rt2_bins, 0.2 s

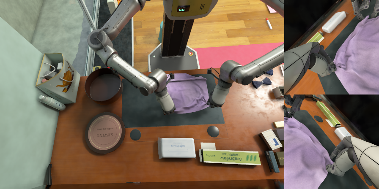R 655 -169 24, 0 0 -100, 91 41 0, 10, tips 15 31 133, 17 67 135, 7 47 74, -11 45 66. L 633 70 16, 0 0 -100, -95 33 0, 0, tips 17 -44 134, 19 -53 135, 7 -49 68, -11 -47 60. Camera 882 -266 856, -36 -5 -93, 3 100 -7

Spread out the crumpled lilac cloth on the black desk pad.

0 126 129 136 127 128 105 210 127 124 129 128 136 128 128 128 128 128 127 132 128 128 128 128 128 128 254 128 128 128 128 128 128 128 128 128 128 128 128
